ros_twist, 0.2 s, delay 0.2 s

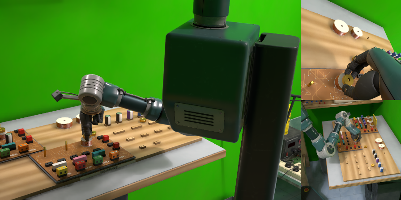R 483 -263 59, 1 0 -100, 45 -89 1, 18, tips 14 29 124, 24 62 125, 6 61 125, -10 42 56, -22 42 51. Base. Camera -150 931 705, 31 -88 -36, -94 -35 4

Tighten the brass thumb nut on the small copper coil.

twist: {linear: {x: 0.003, y: 0.000, z: 0.000}, angular: {x: 0.00, y: -0.01, z: 0.04}}
gripper: {position: 0.003}
thumb: {thumb_x: -0.006, thumb_y: -0.032, thumb_z: 0.009}
index: {index_x: 0.001, index_y: 0.014, index_z: 0.006}
middle: {middle_x: 0.003, middle_y: 0.017, middle_z: 0.006}
ring: {ring_x: 0.000, ring_y: 0.000, ring_z: 0.000}
little: {little_x: 0.000, little_y: 0.000, little_z: 0.000}
cmd_vel: {linear: {x: 0.000, y: 0.000}, angular: {z: 0.00}}
